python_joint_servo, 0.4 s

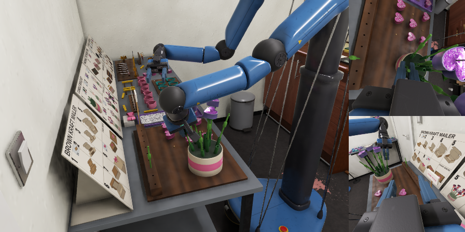R joints 27 18 79 73 -93 -83, 593 -235 253, 42 86 -29, 90 -44 0, 57. L joints 1 48 36 29 -105 -93, 610 118 179, -34 -48 -81, -94 16 30, 11. Torso joints 832. Base. Camera 899 829 660, -30 -83 -48, -93 37 -6
right.servo_j([0.466, 0.322, 1.380, 1.279, -1.618, -1.446])
right.gripper.move(0.057)
left.servo_j([0.015, 0.833, 0.636, 0.512, -1.834, -1.627])
left.gripper.move(0.011)
torso.move(0.832)
base.move(0.000, 0.000, 0.000)

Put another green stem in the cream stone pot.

left.servo_j([0.016, 0.829, 0.641, 0.512, -1.835, -1.628])
left.gripper.move(0.026)
